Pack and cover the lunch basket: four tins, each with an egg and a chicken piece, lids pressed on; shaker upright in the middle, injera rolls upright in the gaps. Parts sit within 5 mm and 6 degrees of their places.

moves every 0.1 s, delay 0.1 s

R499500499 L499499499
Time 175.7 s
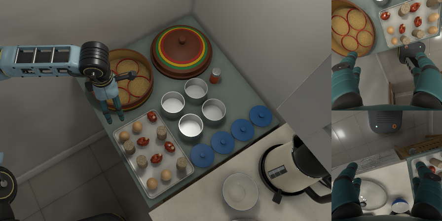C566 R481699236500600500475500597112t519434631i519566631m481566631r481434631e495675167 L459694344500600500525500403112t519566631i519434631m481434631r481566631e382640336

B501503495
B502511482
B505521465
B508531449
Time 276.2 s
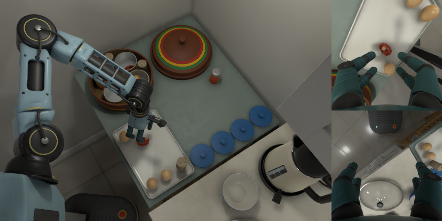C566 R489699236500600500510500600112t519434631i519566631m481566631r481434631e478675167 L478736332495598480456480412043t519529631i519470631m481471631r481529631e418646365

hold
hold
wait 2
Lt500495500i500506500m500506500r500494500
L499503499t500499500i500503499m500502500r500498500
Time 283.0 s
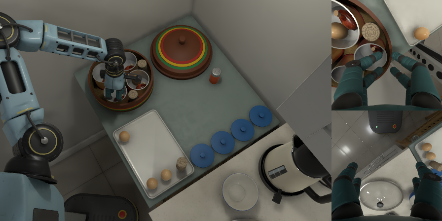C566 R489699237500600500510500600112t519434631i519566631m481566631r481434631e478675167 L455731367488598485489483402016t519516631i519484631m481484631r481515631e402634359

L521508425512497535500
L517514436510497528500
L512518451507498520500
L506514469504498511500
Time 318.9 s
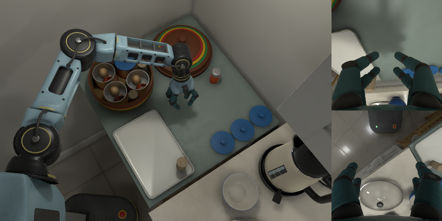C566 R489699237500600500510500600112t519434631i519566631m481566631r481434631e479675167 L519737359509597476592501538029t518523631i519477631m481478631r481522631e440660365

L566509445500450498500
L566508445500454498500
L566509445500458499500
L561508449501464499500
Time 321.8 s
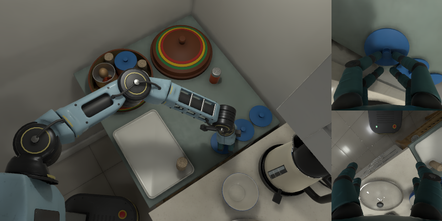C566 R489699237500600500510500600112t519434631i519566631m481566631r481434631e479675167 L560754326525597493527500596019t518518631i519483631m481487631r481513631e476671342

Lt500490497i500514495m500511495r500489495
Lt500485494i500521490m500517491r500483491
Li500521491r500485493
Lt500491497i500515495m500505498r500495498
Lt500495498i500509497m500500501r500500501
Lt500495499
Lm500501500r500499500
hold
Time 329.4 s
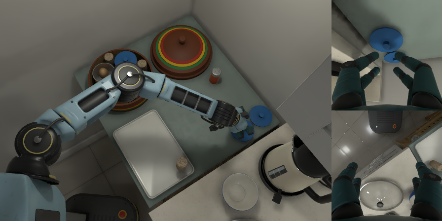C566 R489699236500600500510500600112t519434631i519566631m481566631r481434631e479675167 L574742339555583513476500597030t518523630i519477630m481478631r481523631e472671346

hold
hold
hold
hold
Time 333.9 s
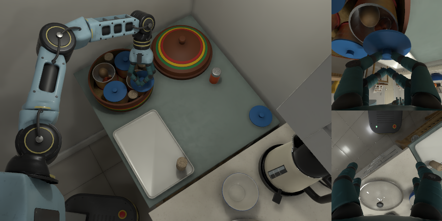C566 R489699237500600500510500600112t519434631i519566631m481566631r481434631e478675167 L475731381489582444598499480014t518515630i519485631m481494627r481506627e426655367

L420498528500538501500
L422498527500534501500
L430498525500527501500e479491497
L442498520500521501500
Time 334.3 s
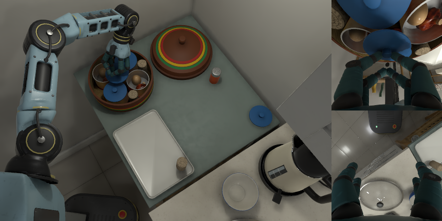C566 R489699237500600500510500600112t519434631i519566631m481566631r481434631e478675167 L448731391467582453581499442014t518515630i519485631m481494627r481506627e420652366

L463498512500513501500t500489496i501520490
L480499506i501520490
Li501520491
Lt500493497i501514494m500504498r500496498
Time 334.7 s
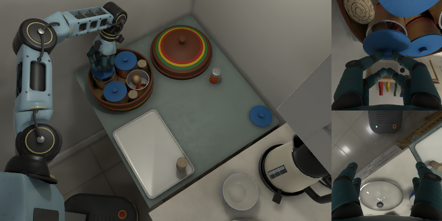C566 R489699237500600500510500600112t519434631i519566631m481566631r481434631e478675167 L436730396460582458572500431014t518515630i519485630m481494627r481506627e415650366

Lt500496499i501508497m500498501r500501501
Li502508497
L499503498i502508497
L499512498i502508497
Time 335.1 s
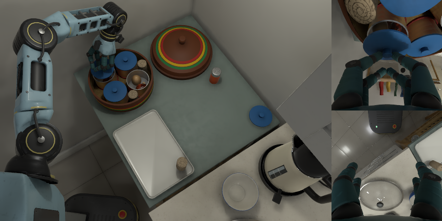C566 R489699237500600500510500600112t519434631i519566631m481566631r481434631e478675167 L436730396460582459572500431015t518516631i519485630m481492628r481507628e415650366

L499517498i502508497r500500499
L499516498i502508497
L499512498t500493498i502510496m500503499r500498499
L498510499t500492497i502512495m500505498r500495498
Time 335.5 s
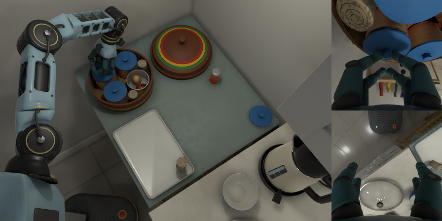C566 R489699237500600500510500600112t519434631i519566631m481566631r481434631e478675167 L436736395460582458572500431015t518517631i519485630m481492628r481507628e417651366

L499507499t500495499i502508497m500501500r500499500
L499504499i502508497
Lt500494498i502510496m500502499r500498499
Lt500493498i502513495m500504498r500496498
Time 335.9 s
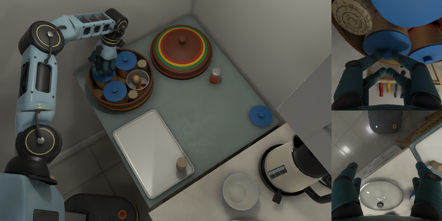C566 R489699236500600500510500600112t519434631i519566631m481566631r481434631e478675167 L436737395460582459572500431015t518516630i519485630m481493628r481507628e418652366

Lt500491497i502515494m500506497r500494497
Lt500490496i502517493m500508496r500492496
Lt500492497i501513495m500506497r500494497
L499502499t500497499i500505498m500502499r500498499
L499500499t500501500i500499500m500498500r500502500
L499499499t500503500i500496500m500496500r500504500
L499497499t500505500i500494500m500495500r500505500
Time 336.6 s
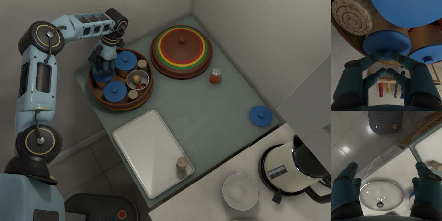C566 R489699236500600500510500600112t519434631i519566631m481566631r481434631e479675167 L436737395460582459572500431016t518517630i519484630m481492628r481507628e418652366

L499493499t501507501i500492501m500489502r500511502
L499486499m500489503r500511503
L499473498t500502501i500498501m500491503r500509503
L498463498t500499500r500506502
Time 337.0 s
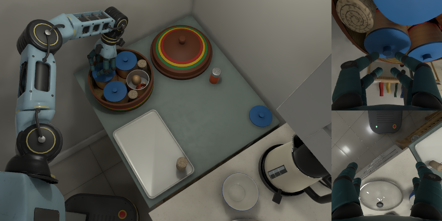C566 R489699237500600500510500600112t519434631i519566631m481566631r481434631e478675167 L436735396460582459572500430030t519524631i519477630m481482630r481517630e417651366

L498469499m500497501
L498482499m500498500
hold
Lr500501500
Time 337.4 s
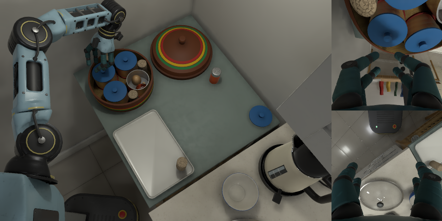C566 R489699236500600500510500600112t519434631i519566631m481566631r481434631e478675167 L436726395460582459572500430029t518522631i519478631m481479631r481521631e413647365

hold
hold
hold
hold
hold
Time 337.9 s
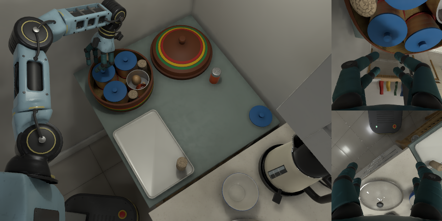C566 R489699237500600500510500600112t519434631i519566631m481566631r481434631e478675167 L436726395460582459572500431029t518522631i519478631m481478631r481522631e413647365

hold
B499502497
L499499498 B496507487
B491515472
B486524457
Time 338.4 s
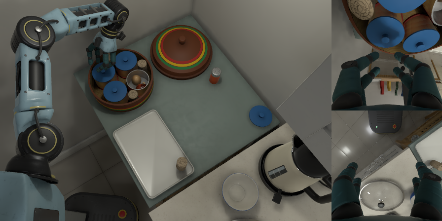C566 R488699236500600500512500599112t519434631i519566631m481566631r481434631e477675167 L439726396459582460570500429029t518522631i519478631m481478631r481522631e415647366

B482531445
L498501502 B480536435
B479540429
B478542426
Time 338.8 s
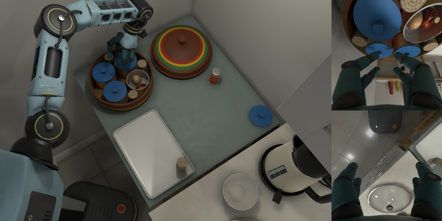C566 R480699237500600500529500596112t519434631i519566631m481566631r481434631e460675170 L458726402453582467557500418029t518522631i519478631m481478631r481522631e428647375

B478541426
B479539429
B481535436
B483530446
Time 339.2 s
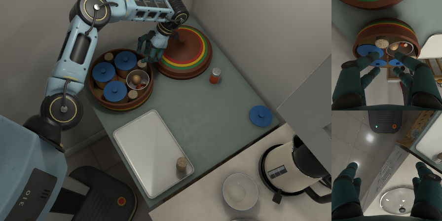C566 R471699238500600500548500588112t519434631i519566631m481566631r481434631e436675177 L485726405447582478539500408029t518522631i519478631m481478631r481522631e450647385

B487523458
B491515472
B496507488
hold
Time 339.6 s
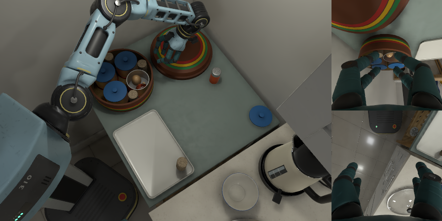C566 R466699240500600500558500582112t519434631i519566631m481566631r481434631e423675184 L498726404445582484528500404029t518522631i519478631m481478631r481522631e463647388

hold
hold
hold
hold
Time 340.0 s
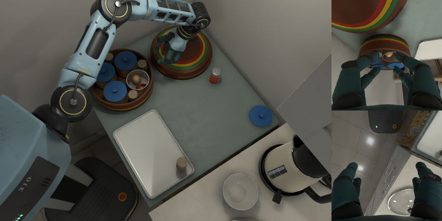C566 R466699239500600500557500582112t519434631i519566631m481566631r481434631e423675184 L498726403445582484528500404029t518522631i519478631m481478631r481522631e463647389

L515502492500490500500
L533504482500479501500
L553507472499464501500
L564510467499452502500
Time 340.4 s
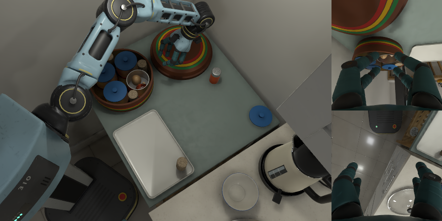C566 R466699240500600500557500582112t519434631i519566631m481566631r481434631e423675184 L502726402446582479537500407029t518522631i519478631m481478631r481522631e467650388

L568511465498444501500
L566510466498440501500
L562508467498438500500
L558508469498437500500
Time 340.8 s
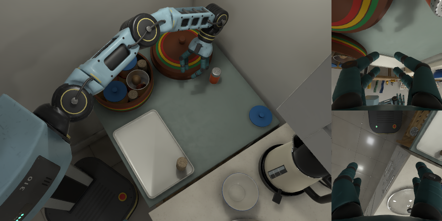C566 R466699240500600500557500582112t519434631i519566631m481566631r481434631e423675184 L525730390466580450583501444028t518522631i519478631m481478631r481522631e482659380

L556507469497436499500
L556507469497436499500
L556507468497436498500
L557507467497436498500e480486512
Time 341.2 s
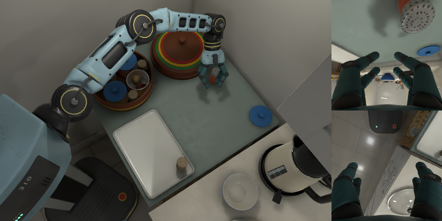C566 R466699240500600500557500582112t519434631i519566631m481566631r481434631e423675184 L548734377512578439598501521028t518522631i519478631m481478631r481522631e479658381

L558507466498436497500e489490506
L558506466499437497500e501495499
L551504469499448496500e512498492
Re501498501 L543501473499460495500e518501488
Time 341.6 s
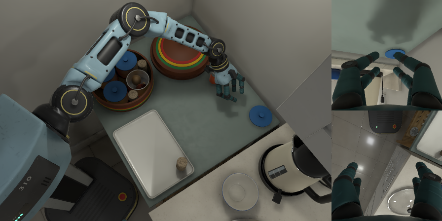C566 R466699240500600500557500582112t519434631i519566631m481566631r481434631e423675184 L569738367550578463559501580028t518522631i519478631m481478631r481522631e475654384

L535501477498470496500
L531502478498475497500
L532502478499476497500
L537503478500475497500
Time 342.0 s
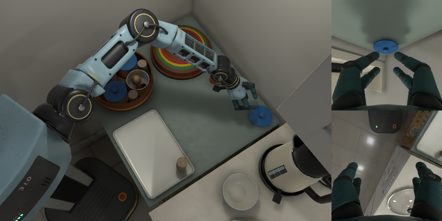C566 R466699240500600500557500582112t519434631i519566631m481566631r481434631e423675184 L581739360562576482527501596028t518522631i519478631m481478631r481522631e482656380

L538502479500475496500
L527500486501482497500e516531482
L514498493
hold
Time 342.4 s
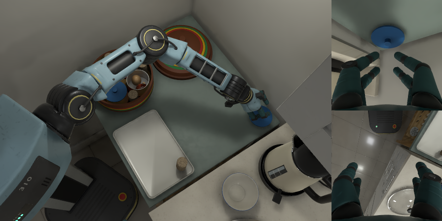C566 R466699240500600500557500582112t519434631i519566631m481566631r481434631e423675184 L592741354566575497504501600028t518522631i519478631m481478631r481522631e488666374

hold
hold
hold
L499499499
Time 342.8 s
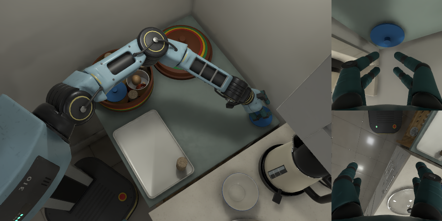C566 R466699240500600500557500582112t519434631i519566631m481566631r481434631e423675184 L593740354567575499502500600028t518522631i519478631m481478631r481522631e488667373

hold
L499498499
L499498499
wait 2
L507508500
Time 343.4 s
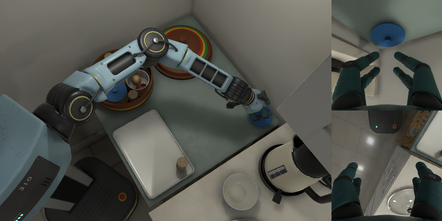C566 R466699240500600500557500582112t519434631i519566631m481566631r481434631e423675184 L593740353567574499502500600028t518522631i519478631m481478631r481522631e489668373

L513518501
L516526501
L513528501
L508523500500499499500
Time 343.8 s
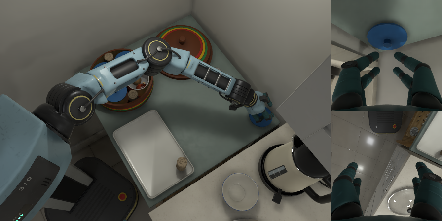C566 R466699240500600500557500582112t519434631i519566631m481566631r481434631e423675184 L598746354566575498502500600028t518522631i519478631m481478631r481522631e491673368

L502518500
L499510500
hold
hold
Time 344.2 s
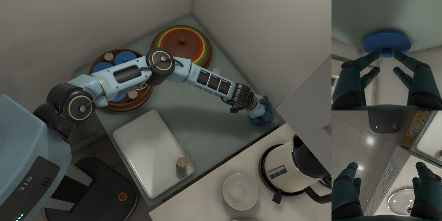C566 R466699240500600500557500582112t519434631i519566631m481566631r481434631e423675184 L599752354567574499501500600028t518522631i519478631m481478631r481522631e493679364

hold
hold
Lt500489500i500511500m500511500r500489500
L498500499t500497499i500505499m500505499r500495499
Lt500497500i500503500m500503500r500497500
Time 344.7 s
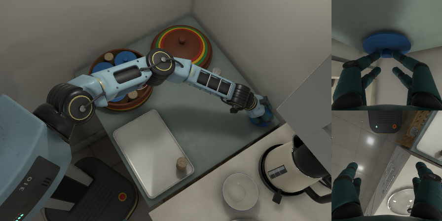C566 R466699240500600500557500582112t519434631i519566631m481566631r481434631e423675184 L599753354567574499501500600019t518517631i519482631m481482631r481518631e493679363

Lm500505500r500495500
Lt500501500m500504500r500496500
L498499500t500501500m500504500r500496500
Lt500496499i500505499m500504499r500496499
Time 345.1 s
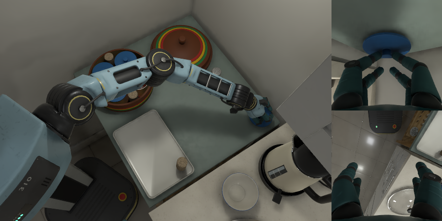C566 R466699240500600500557500582112t519434631i519566631m481566631r481434631e423675184 L599753354567574499501500600019t518518631i519483631m481487631r481513631e493679363

Lt500492498i500510497m500508497r500492497
Lt500493498
Li500510497
Lm500503499
Lt500494498
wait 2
